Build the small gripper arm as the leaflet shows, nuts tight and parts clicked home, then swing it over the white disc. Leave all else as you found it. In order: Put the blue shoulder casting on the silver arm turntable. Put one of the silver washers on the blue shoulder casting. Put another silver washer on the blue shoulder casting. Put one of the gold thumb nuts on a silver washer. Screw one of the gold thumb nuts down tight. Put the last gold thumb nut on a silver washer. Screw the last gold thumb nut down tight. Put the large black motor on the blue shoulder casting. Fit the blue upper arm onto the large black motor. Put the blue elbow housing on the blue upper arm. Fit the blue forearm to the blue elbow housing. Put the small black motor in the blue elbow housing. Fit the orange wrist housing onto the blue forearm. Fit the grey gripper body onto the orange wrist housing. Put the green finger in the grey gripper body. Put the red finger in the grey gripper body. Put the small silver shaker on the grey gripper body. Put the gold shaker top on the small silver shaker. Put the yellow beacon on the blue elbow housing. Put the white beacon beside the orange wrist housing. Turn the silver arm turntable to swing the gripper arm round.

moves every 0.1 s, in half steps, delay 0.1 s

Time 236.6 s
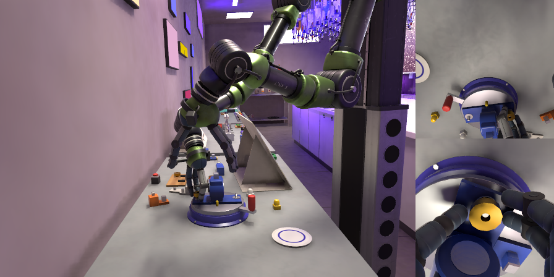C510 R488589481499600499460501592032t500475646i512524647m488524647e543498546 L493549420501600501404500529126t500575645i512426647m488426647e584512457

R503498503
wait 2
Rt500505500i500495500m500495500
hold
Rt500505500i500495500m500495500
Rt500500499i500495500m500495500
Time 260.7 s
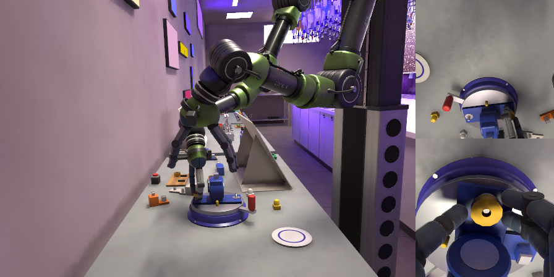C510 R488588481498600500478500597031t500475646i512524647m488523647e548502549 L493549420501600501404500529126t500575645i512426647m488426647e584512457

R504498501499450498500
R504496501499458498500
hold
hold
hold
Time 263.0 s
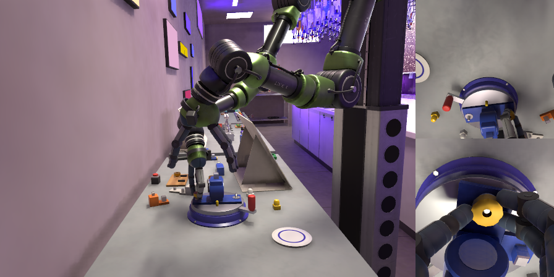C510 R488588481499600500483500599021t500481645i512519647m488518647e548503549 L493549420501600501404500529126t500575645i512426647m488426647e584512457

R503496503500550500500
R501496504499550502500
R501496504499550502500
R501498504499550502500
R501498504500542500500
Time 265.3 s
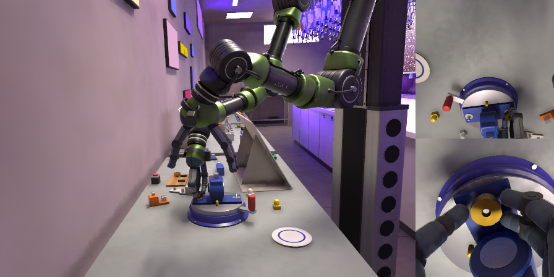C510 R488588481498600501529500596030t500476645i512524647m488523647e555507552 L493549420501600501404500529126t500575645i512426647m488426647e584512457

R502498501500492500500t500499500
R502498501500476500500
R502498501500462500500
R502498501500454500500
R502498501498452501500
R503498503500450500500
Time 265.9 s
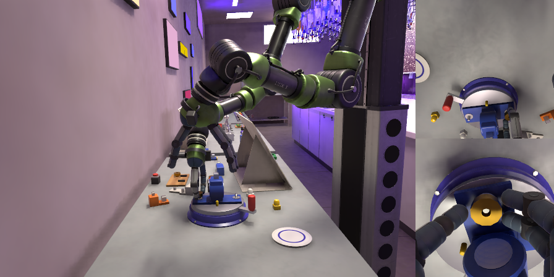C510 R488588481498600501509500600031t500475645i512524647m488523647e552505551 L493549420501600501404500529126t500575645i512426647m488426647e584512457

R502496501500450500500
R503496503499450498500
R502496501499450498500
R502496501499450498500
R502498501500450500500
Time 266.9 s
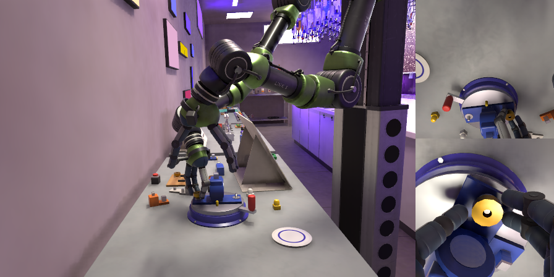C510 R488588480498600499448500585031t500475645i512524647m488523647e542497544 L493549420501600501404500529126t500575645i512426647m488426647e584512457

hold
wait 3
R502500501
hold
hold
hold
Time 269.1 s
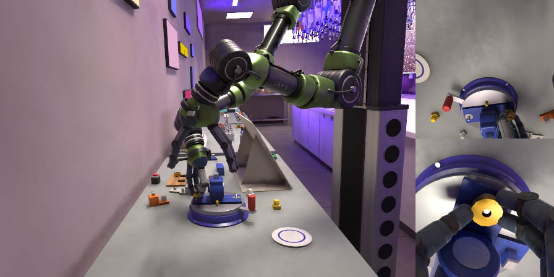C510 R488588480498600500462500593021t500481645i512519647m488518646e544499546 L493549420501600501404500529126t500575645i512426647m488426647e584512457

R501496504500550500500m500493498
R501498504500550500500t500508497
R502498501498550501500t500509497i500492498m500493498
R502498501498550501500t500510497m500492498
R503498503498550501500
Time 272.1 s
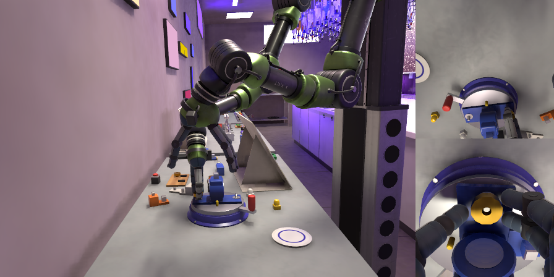C510 R488588481498600500485500599031t500476645i512523647m488523647e549503549 L493549420501600501404500529126t500575645i512426647m488426647e584512457

R502500501500450500500
R501498502500450500500
R501498502499452498500
R502498501499466498500
hold
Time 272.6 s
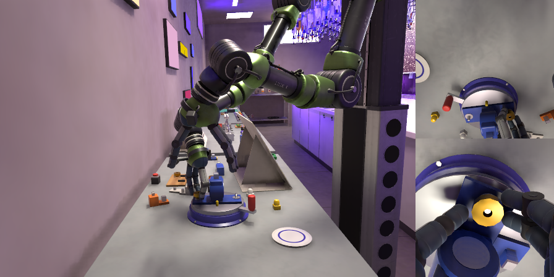C510 R488588480498600499451500587031t500476645i512523647m488523647e541496544 L493549420501600501404500529126t500575645i512426647m488426647e584512457

R503498503500494500500
hold
hold
Rt500504500i500495500m500496500
Rm500495500
Rt500505500i500495500
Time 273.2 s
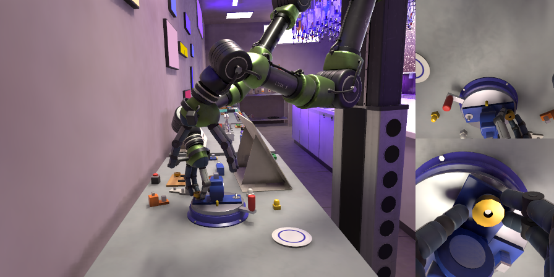C510 R488588480499600499447500585027t500478645i512522647m488522647e541496544 L494549420501600501404500529126t500575645i512426647m488426647e584512457

Rt500505500i500500499m500500499
Rt500505500m500501500
Rt500502499i500496499m500497499
Rt500505498i500492499m500493499
Rt500508496i500489497m500489497
R501496504500502500500t500509496
R503496503500516500500i500490497
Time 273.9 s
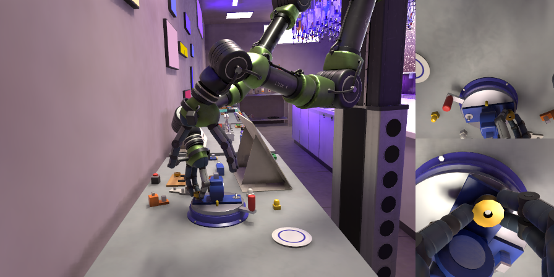C510 R488588480499600499447500585020t500482645i512519647m488519646e541496544 L493549420501600501404500529126t500575645i512426647m488426647e584512457

R503496503500530500500t500510497
R503496503500542500500i500492498
R503494503500548500500
R503496503498550501500
R503496503498550501500
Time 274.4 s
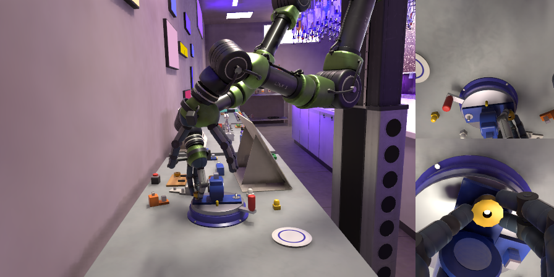C510 R488588480499600500469500595020t500482645i512519647m488519646e546501548 L493549420501600501404500529126t500575645i512426647m488426647e584512457

R503496503498550501500
R503496503500552500500
R503496503500552500500
R503496503500550500500
R503496503501550502500
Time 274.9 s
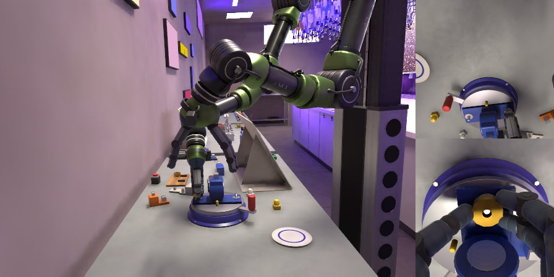C510 R488588481499600500504500600020t500482645i512518647m488519646e552505551 L493549420501600501404500529126t500575645i512426647m488426647e584512457

R503496503499548502500
R503496503499534502500
R503496503498520501500
hold
hold
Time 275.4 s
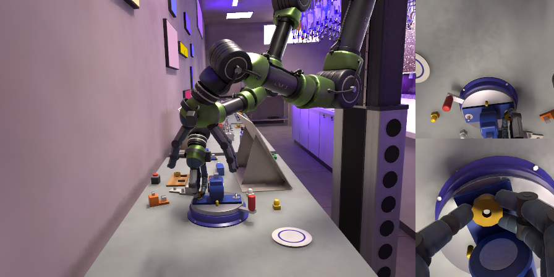C510 R488588481498600500529501596020t500481645i512518647m488518646e556507552 L493549420501600501404500529126t500575645i512426647m488426647e584512457

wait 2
Rt500505498i500496499m500496499
Rt500499500i500499500m500499500
Rt500498500i500502500m500502500
Rt500498500i500503500m500503500
Rt500497500i500504500m500504500
hold
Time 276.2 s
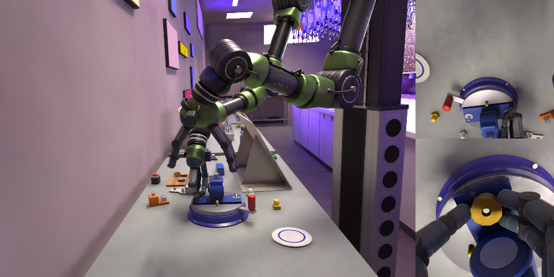C510 R488588481498600500530501596026t500478645i512521647m488521647e556507552 L494549420501600501404500529126t500575645i512426647m488426647e584512457

Ri500502500m500501500
Rt500498500m500501500
R501498502500492500500
R501498502500476500500
R501498502500462500500
R502498501500454500500
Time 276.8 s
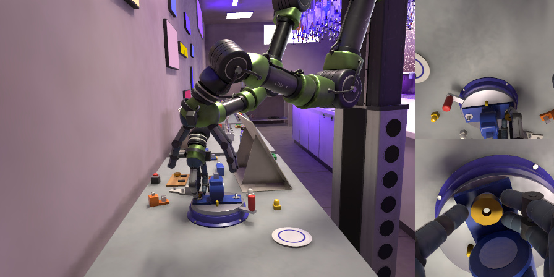C510 R488588481498600500525500597031t500476646i512523647m488523647e555507552 L493549420501600501404500529126t500575645i512426647m488426647e584512457

R502498501500450500500
R503498503500450500500
R502496501500450500500
R503498503500450500500
R502498501500450500500
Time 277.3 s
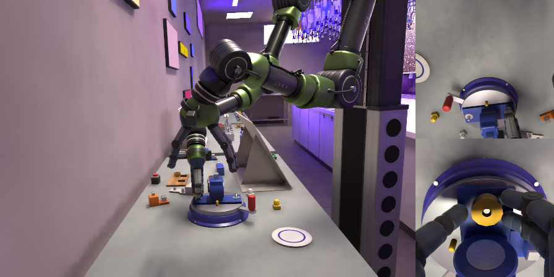C510 R488588481498600500492500600031t500475646i512523647m488523647e550504550 L493549420501600501404500529126t500575645i512426647m488426647e584512457

R502498501499450498500
R502496501499450498500
R502496501499450498500
R502496501500460500500
R502496501500474500500
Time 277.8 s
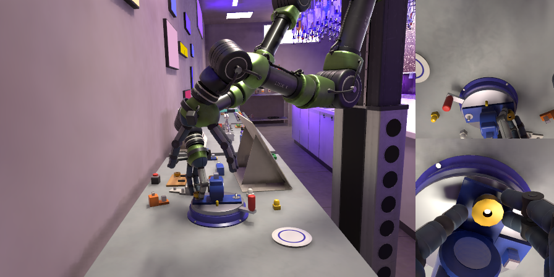C510 R488588480499600499454500589031t500475646i512523647m488523647e542497545 L493549420501600501404500529126t500575645i512426647m488426647e584512457

hold
hold
hold
hold
Rt500505500i500494500m500495500
hold
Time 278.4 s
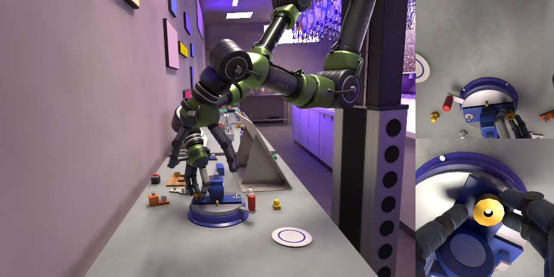C510 R488588480499600499447500585031t500475646i512523647m488523647e541496544 L494549420501600501404500529126t500575645i512426647m488426647e584512457

Rt500505500i500494500m500495500
Rt500505500i500499499m500500499
Rt500505500
Rt500502499i500495499m500496499
Rt500505498i500491498m500492499
Rt500508497i500489497m500489498
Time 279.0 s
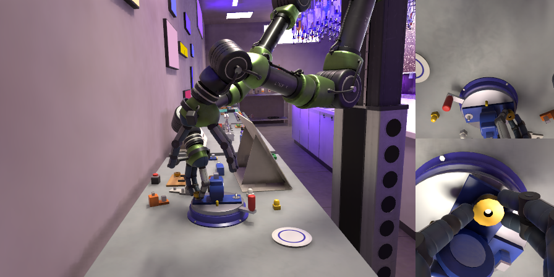C510 R488588480499600499447500585022t500482645i512519647m488521647e541496544 L493549420501600501404500529126t500575645i512426647m488426647e584512457

R503498503500508500500t500507497i500491497m500491498
R503498503500524500500t500508497i500491497
R503498503500538500500
R503496503500546500500
R502496501498550501500t500509496i500491497m500492497
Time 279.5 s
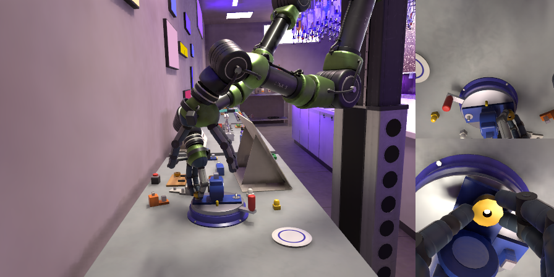C510 R488588480499600500459500591020t500482645i512518647m488520647e543498545 L493549420501600501404500529126t500575645i512426647m488426647e584512457

R504498501498550501500t500508497
R505498503498550501500t500509496
R505498503500550500500
R505498503500550500500t500510497
R505498503500550500500
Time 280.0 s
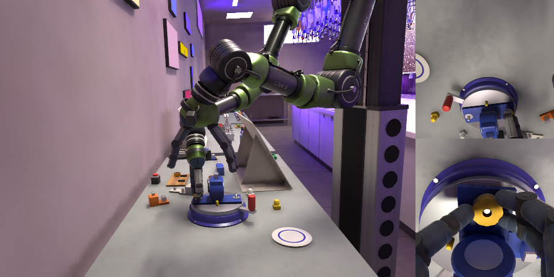C510 R488588480499600500493500600020t500482645i512518647m488519646e550504550 L493549420501600501404500529126t500575645i512426647m488426647e584512457

R505498503498550501500m500492498
R505498503498552501500
R505498503498542501500
R505498503500528500500
hold
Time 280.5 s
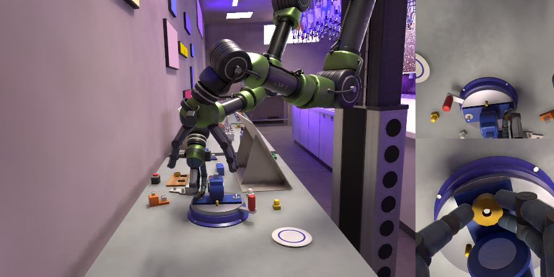C510 R488588481498600500528500596020t500482645i512518647m488519646e555507552 L493549420501600501404500529126t500575645i512426647m488426647e584512457

hold
hold
hold
R502498501
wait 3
Rt500509497i500492498m500493498
Rt500504499i500497499m500497499
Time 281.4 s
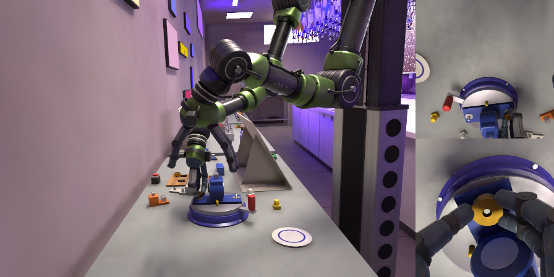C510 R488588481499600500530500595021t500481645i512519647m488520647e555507552 L493549420501600501404500529126t500575645i512426647m488426647e584512457

Rt500499500i500501500m500501500
Rt500498500i500502500m500502500
R503498503t500497500i500503500m500503500
Rt500496500i500504500m500504500
Rm500503500
Rm500501500
hold
R501498502500486500500t500499500
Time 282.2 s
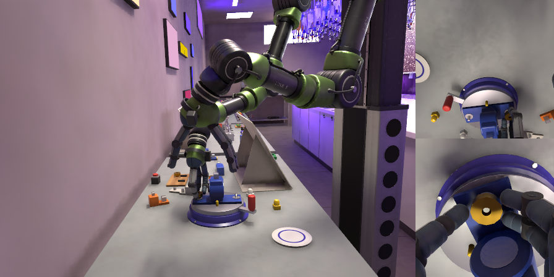C510 R488588481499600500530500596030t500476645i512523647m488524647e556507552 L494549420501600501404500529126t500575645i512426647m488426647e584512457

R502498501500472500500
R505498503500458500500
R503498503500452500500
R503498503500450500500
R503496503498450501500
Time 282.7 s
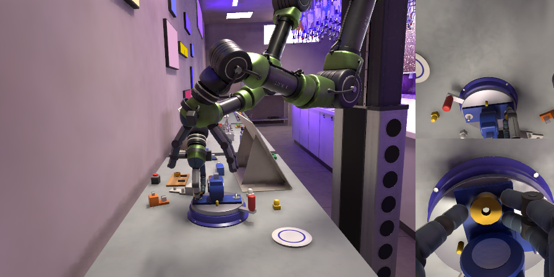C510 R488588481498600501507500600031t500476646i512523647m488523647e553506551 L493549420501600501404500529126t500575645i512426647m488426647e584512457

R502496501498450501500
R503496503500450500500
R501496502500450500500
R501496502500450500500
R501498502499450498500
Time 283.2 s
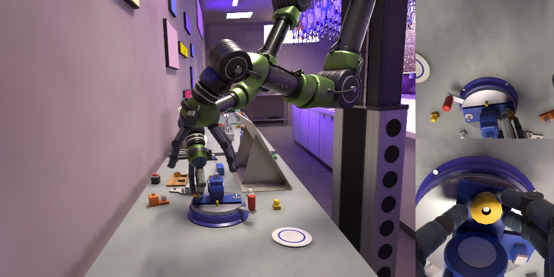C510 R488588481498600500468500595031t500476646i512523647m488523647e546501548 L493549420501600501404500529126t500575645i512426647m488426647e584512457

R503498503499452498500
R502498501499464498500
hold
R503498503500492500500
hold
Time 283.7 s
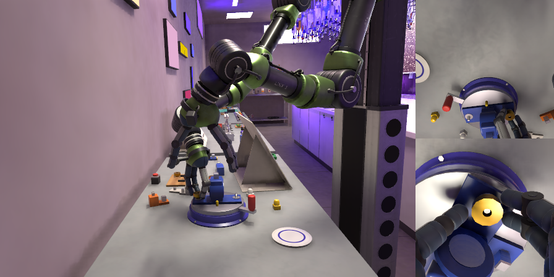C510 R488588480499600499448500585031t500476646i512523647m488523647e541497544 L493549420501600501404500529126t500575645i512426647m488426647e584512457

hold
hold
Rt500505500i500494500m500495500
hold
Rt500505500i500494500m500495500
Rt500505500i500498499m500494500
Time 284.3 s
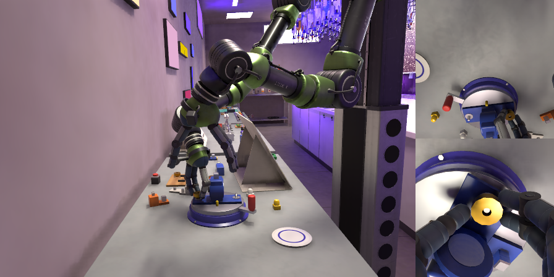C510 R488588481499600499447500585024t500479646i512520647m488520647e541496544 L493549420501600501404500529126t500575645i512426647m488426647e584512457

Rt500502499i500497498m500498499
Rt500506498i500494498m500495498
Rt500509496i500490497m500493497
Rt500511496i500490497m500492497
R502496501500506500500i500490497m500492497
R503496503500520500500
R503496503500534500500
R503496503500544500500
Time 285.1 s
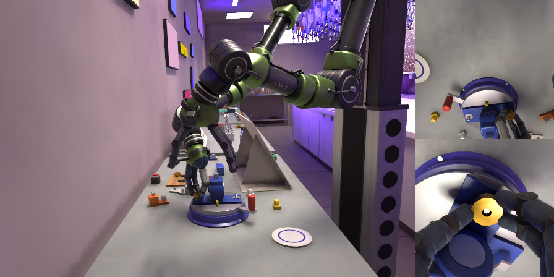C510 R488588481499600499453500588020t500481645i512518647m488518646e543498546 L493549420501600501404500529126t500575645i512426647m488426647e584512457

R503496503500548500500
R503496503498550501500
R501496504498550501500
R501496504498550501500
R501496504500550500500
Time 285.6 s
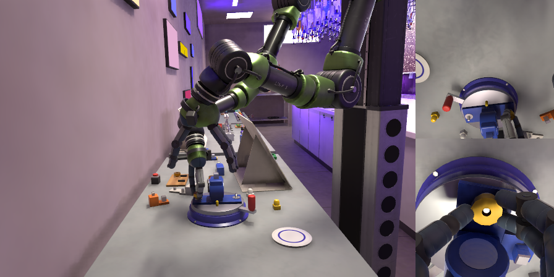C510 R488588481499600500481500598020t500481645i512518647m488518646e549503549 L493549420501600501404500529126t500575645i512426647m488426647e584512457

R501498504500550500500
R501498504501550502500
R501498504501552502500
R501498504501546502500
R501498504498530501500
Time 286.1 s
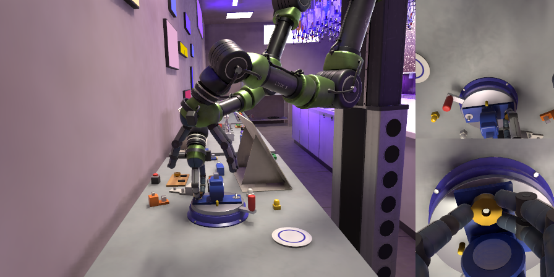C510 R488588481499600500516500599020t500481645i512518647m488518646e554506552 L494549420501600501404500529126t500575645i512426647m488426647e584512457

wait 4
Rt500506498i500495499m500496499
Rt500501500i500499500m500499500
Rt500499500i500501500m500501500
Rt500498500i500503500m500503500
Rt500497500i500504500m500504500
